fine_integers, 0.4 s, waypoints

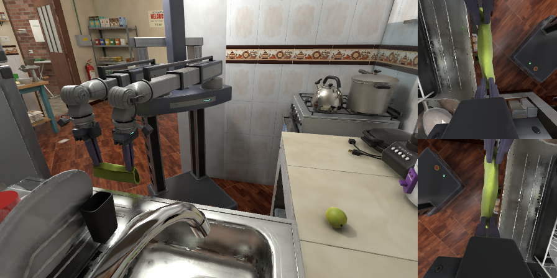R 392 -527 83, 6 5 -100, 70 -71 0, 6. L 486 -436 83, -6 -6 -100, -71 71 0, 6. Camera 1167 -526 474, -78 47 -42, 52 86 -1
39152,-52741,8317,-28763,-11820,-1123,616,48590,-43615,8339,11710,-28315,449,642

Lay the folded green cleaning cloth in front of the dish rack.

39133,-52752,4297,-28780,-11796,-1105,581,48658,-43583,4319,11680,-28336,442,553
